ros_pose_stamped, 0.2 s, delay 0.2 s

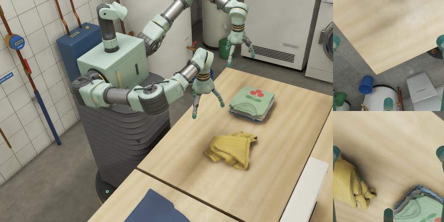R 446 76 943, 0 0 -100, 0 100 0, 142, tips 0 -82 147, 71 41 147, -71 41 147. L 423 459 970, 0 0 -100, 0 -100 0, 142, tips 0 82 147, 71 -41 147, -71 -41 147. Base. Camera 1012 -898 1900, -47 59 -65, 83 56 -9
right_pose: {position: {x: 0.4465, y: 0.0762, z: 0.9426}, orientation: {x: 0.000, y: -1.000, z: 0.001, w: 0.001}}
right_gripper: {position: 0.1421}
right_thumb: {thumb_x: 0.0000, thumb_y: -0.0818, thumb_z: 0.1467}
right_index: {index_x: 0.0707, index_y: 0.0407, index_z: 0.1467}
right_middle: {middle_x: -0.0707, middle_y: 0.0407, middle_z: 0.1467}
left_pose: {position: {x: 0.4230, y: 0.4594, z: 0.9703}, orientation: {x: 1.000, y: 0.000, z: -0.001, w: 0.001}}
left_gripper: {position: 0.1421}
left_thumb: {thumb_x: 0.0000, thumb_y: 0.0820, thumb_z: 0.1466}
left_index: {index_x: 0.0711, index_y: -0.0411, index_z: 0.1465}
left_middle: {middle_x: -0.0711, middle_y: -0.0410, middle_z: 0.1465}
base: {forward: 0.0000, left: 0.0000, turn_left: 0.000}

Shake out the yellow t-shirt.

right_pose: {position: {x: 0.4723, y: 0.0578, z: 0.9468}, orientation: {x: 0.000, y: -1.000, z: -0.001, w: -0.011}}
right_gripper: {position: 0.1221}
right_thumb: {thumb_x: 0.0000, thumb_y: -0.0698, thumb_z: 0.1467}
right_index: {index_x: 0.0592, index_y: 0.0339, index_z: 0.1470}
right_middle: {middle_x: -0.0592, middle_y: 0.0339, middle_z: 0.1470}
left_pose: {position: {x: 0.4230, y: 0.4590, z: 0.9701}, orientation: {x: 1.000, y: 0.000, z: 0.000, w: 0.000}}
base: {forward: 0.0000, left: -0.0002, turn_left: 0.000}
